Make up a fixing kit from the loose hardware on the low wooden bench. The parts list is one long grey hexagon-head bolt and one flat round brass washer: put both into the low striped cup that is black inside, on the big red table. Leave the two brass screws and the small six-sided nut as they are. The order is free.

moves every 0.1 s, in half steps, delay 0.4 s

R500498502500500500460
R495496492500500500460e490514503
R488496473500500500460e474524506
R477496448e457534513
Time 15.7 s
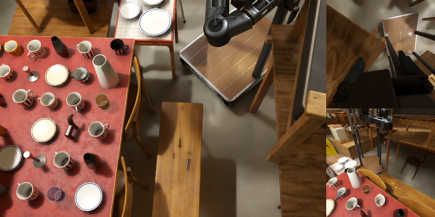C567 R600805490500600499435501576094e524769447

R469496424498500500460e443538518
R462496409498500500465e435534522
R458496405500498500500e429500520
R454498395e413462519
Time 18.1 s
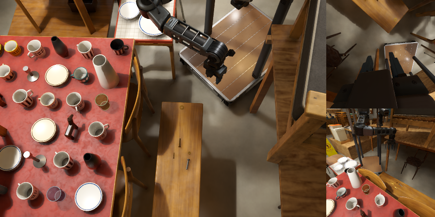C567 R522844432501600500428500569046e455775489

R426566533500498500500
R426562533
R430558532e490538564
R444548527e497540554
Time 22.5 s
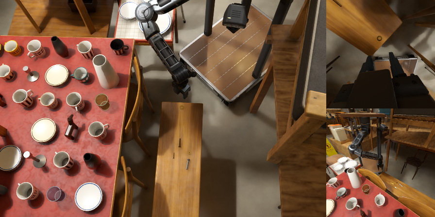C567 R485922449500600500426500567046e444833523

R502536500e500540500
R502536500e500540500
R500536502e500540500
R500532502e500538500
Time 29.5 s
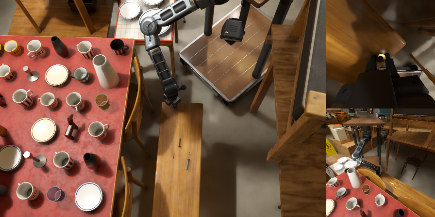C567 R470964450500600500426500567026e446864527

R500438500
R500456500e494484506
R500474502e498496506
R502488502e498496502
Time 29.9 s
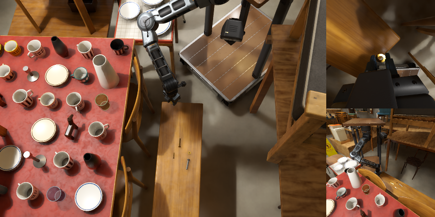C567 R470950450500600500426500568026e443857529

hold
hold
hold
hold
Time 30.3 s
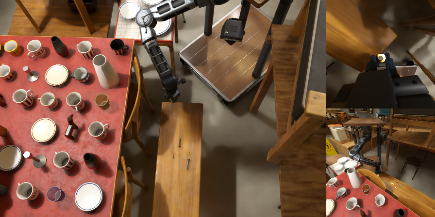C567 R470942450500600500426500568026e441852530

hold
R500498500
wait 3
R493480510
R485460519
R478438531
R473422540500502500500
R469412546500504500500e484448559
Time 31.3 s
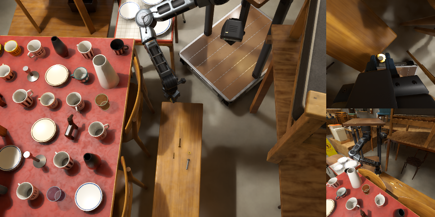C567 R470942450500600500426500568026e441852530

R467410548500506498500
R467410546500508498500
R465408548502510500500
R467410548502512500500
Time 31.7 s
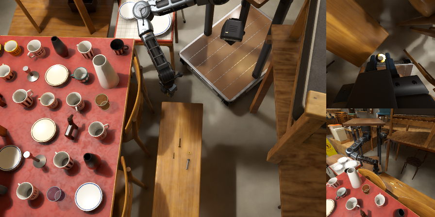C567 R466933455500600500426500568026e438843538

R467408548500512500500
R465410548500512500500
R461412550502512500500e510450561
R459414550502512500500
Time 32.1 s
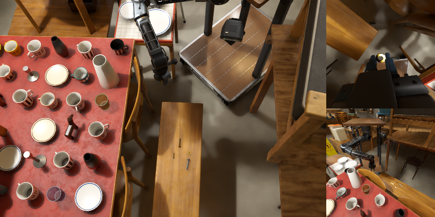C567 R458911467500600500431500572026e436830552

R455418549500512500500
R449420551500512500500
R445424553500512500500
R439432552500512500500
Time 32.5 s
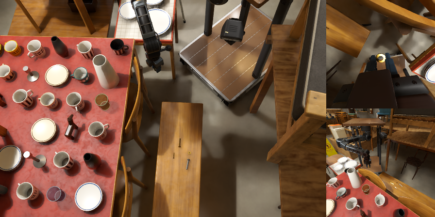C567 R450891478500600500438500579026e437818566

R431442554502512500500
R423452553502512500500
R415462551500510500500
R411478549500508500500
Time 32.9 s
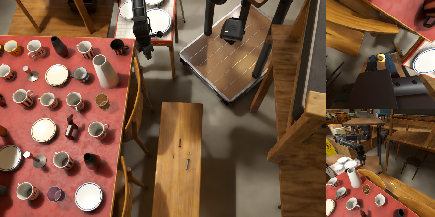C567 R438874489500600500446500584026e441807579

R407492546500508502500
R411506541
R420516533500502502500
R438518522
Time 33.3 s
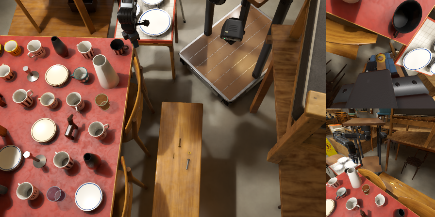C567 R421864500501600500453500588026e445803587

R459514511
R482506505
hold
hold
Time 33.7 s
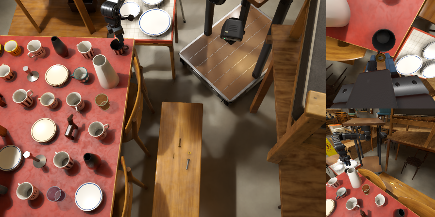C567 R402865509501600500456501590026e445806589

hold
hold
hold
R504496498
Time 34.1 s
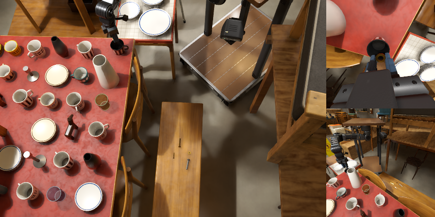C567 R396867511500600500456500590026e445807588

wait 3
R502510496
R502524492
R503538490
R502546492
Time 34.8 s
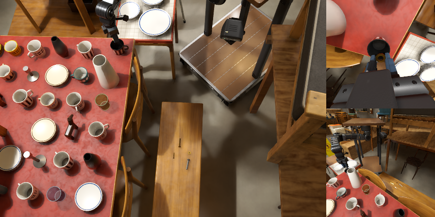C567 R396867511500600500456500590026e445807588

R502542496
R502530500
R502524500
R502518500500502500514
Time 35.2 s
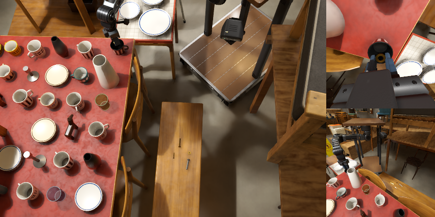C567 R396874509500600500456500590026e444810587

R502508500500502500504
hold
hold
hold
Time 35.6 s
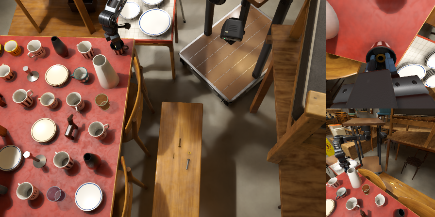C567 R397881509500600500456500590026e443815586

hold
hold
hold
hold
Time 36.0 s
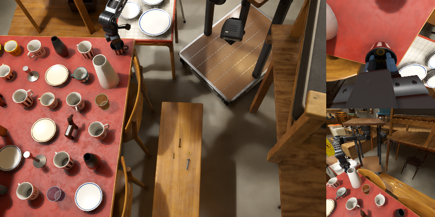C567 R397882509500600500457500590030e443816586

hold
R500496502
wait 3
R502476500
R504450500
R508424495
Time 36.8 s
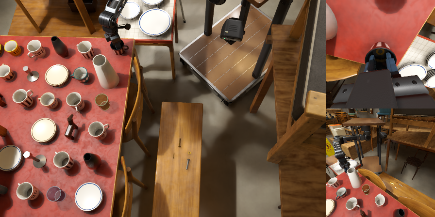C567 R396882509500600500457500590030e443816586

R517412487
R538418466
R560438446500498500500
R570456434498496502500
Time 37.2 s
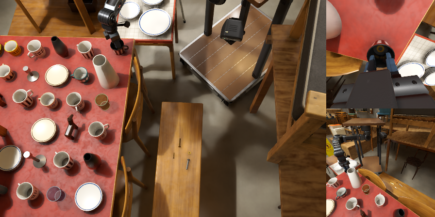C567 R397875509500600500457500590030e443813586

R575464429496494504500
R577468427494490506500
R577470425494488506500
R575482423492488505500
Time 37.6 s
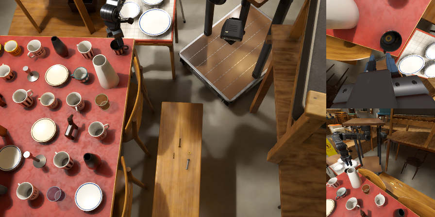C567 R406860500500600500456500590030e444803583

R573496418490486505500
R569510416490486507500
R565520416490486507500
R561530416490484507500
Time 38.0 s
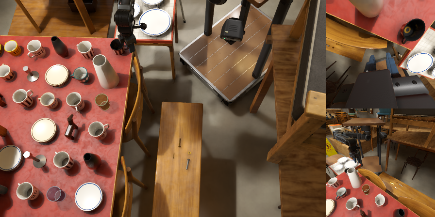C567 R422854483495600495450502586030e442799576

R557538415487482509500
R553544417487482509500
R549548419487484509500
R547552419487482509500
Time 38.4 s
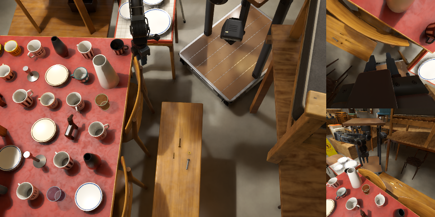C567 R437857465491599487440505580030e439799565

R547556419487482511500
R543560421485482511500
R541564422485482511500
R539566424487482511500
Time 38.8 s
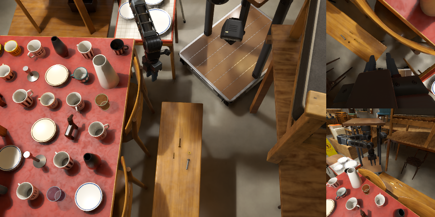C567 R449868446487596477430507571030e436805550

R537566424487482509500
R535566424487482509500
R535566426487482511500e516566441
R537566426487482511500e520564441
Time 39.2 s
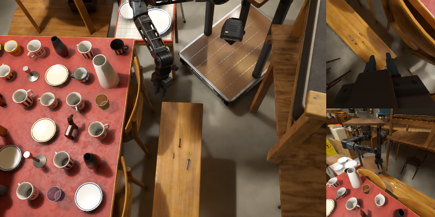C567 R458883428483592466420507559030e436814534

R537570424487484509500
R535566424487486509500
R535568426487486509500
R535570426489486509500
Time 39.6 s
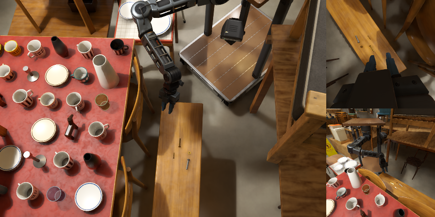C567 R466898411482588455412506547030e439827520

R535568426490486507500
R535568426492488507500
R535568426492490507500
R535568426492492505500
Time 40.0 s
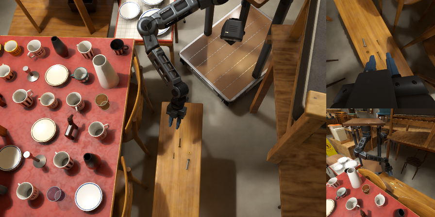C567 R475914394482582446407504536030e445839506

R533568428494494504500
R530566432
R528560440
R521546455
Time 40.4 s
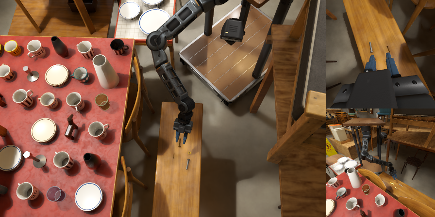C567 R483929378484578440404501527030e456850492

R512528471
R503510486
R500500496
hold
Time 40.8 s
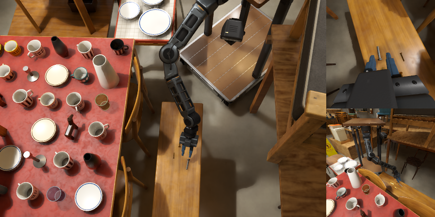C567 R490944363485577438403500525030e472859478

hold
hold
hold
hold
R496496502
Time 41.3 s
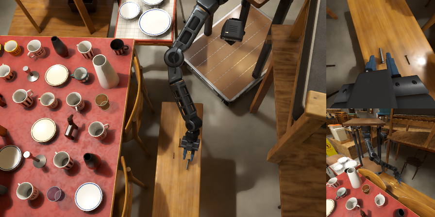C567 R491947360484577438403500525030e478862475

hold
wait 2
R498508496500496500500
R499524488500494500500
R499540482500490500500
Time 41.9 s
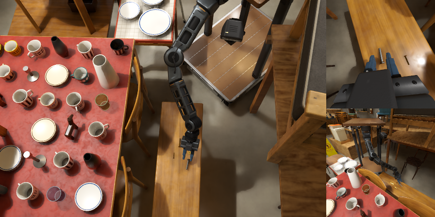C567 R491947360484577438403500525030e478862475

R499548480500488500500
R497540482
R499530488498498502500
R498518494
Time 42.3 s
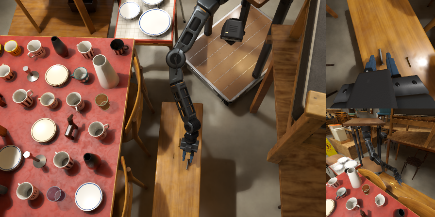C567 R491951358486577438402500522030e480863473

R500510496
hold
R500496500
hold
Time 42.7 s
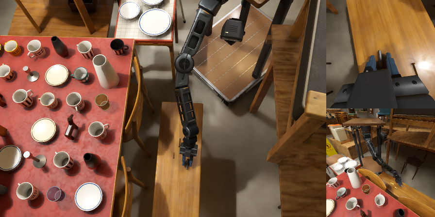C567 R490960355489577437401500517030e490868469

hold
hold
hold
R500496502500500500470
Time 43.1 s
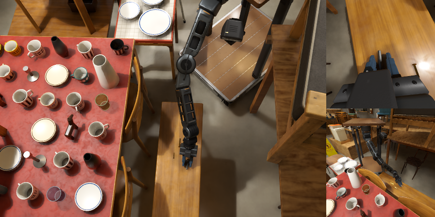C567 R490961354489577437402500517030e492869468

R500494502
R500482502
R500466500
R500448500
R502432500
R502428500
R502434500
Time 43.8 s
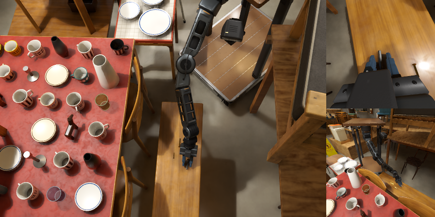C567 R490960354489577437402500517029e491868469

R500448500
R500466500
R500482500
hold
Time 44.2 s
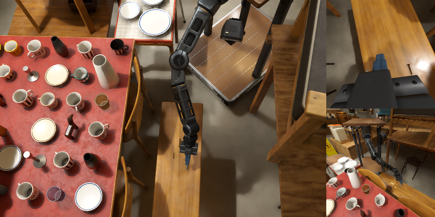C567 R490947354488577437402500517000e483860470

hold
hold
hold
R502496500
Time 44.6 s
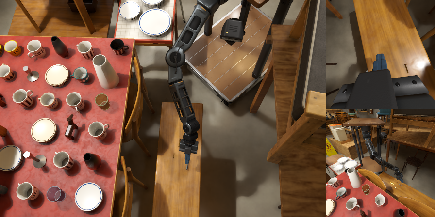C567 R490940354488577437402500517000e479856470

R504496500
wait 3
R500496502500500500532
hold
hold
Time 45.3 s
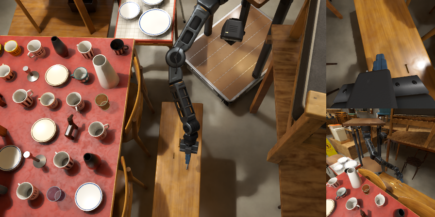C567 R491940354489577437402500517000e479856470

hold
hold
hold
hold
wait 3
